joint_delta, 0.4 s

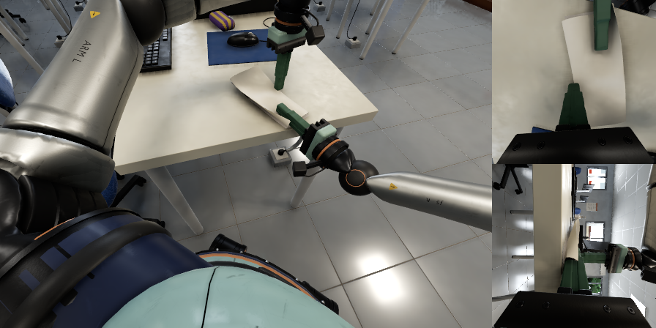R joints 85 21 -113 103 -54 -32 -128, 475 144 756, 46 89 1, 6 -4 100, 0. L joints 106 25 -101 63 -76 93 -81, 555 189 762, 0 2 -100, -88 47 0, 0. Torso joints 73. Camera 102 35 1081, 49 27 -83, 49 -87 0

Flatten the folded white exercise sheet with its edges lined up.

R497500500499497500502500 L490504498481492494477501
